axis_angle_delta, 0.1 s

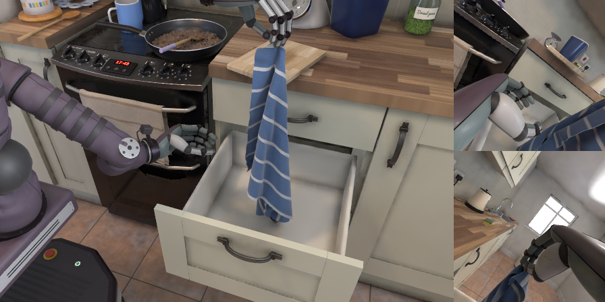R 402 -673 1099, 5 -58 -81, 7 -81 58, 0, tips 14 42 138, 21 44 141, 4 48 141, -13 43 136, -28 45 121. L 396 -520 788, 31 -91 -26, -95 -32 0, 40, tips 15 -15 140, 21 -69 141, 4 -70 140, -12 -70 136, -27 -73 121. Camera -300 -817 1391, 72 26 -64, 34 -94 0

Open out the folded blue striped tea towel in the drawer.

right position: 0.1 0.8 -0.1; rotation: -0.04 0.01 -1.00 12.8; thumb: 0.5 2.8 -1.4; index: -0.3 -1.8 -1.0; middle: 0.1 -1.2 -0.6; ring: 0.0 0.0 0.0; little: 0.0 0.0 0.0
left position: 0.0 0.0 0.2; rotation: -0.14 -0.47 0.87 0.4; gripper: 4.0; thumb: 0.0 0.0 0.0; index: 0.0 0.0 0.0; middle: 0.0 0.0 0.0; ring: 0.0 0.0 0.0; little: 0.0 0.0 0.0
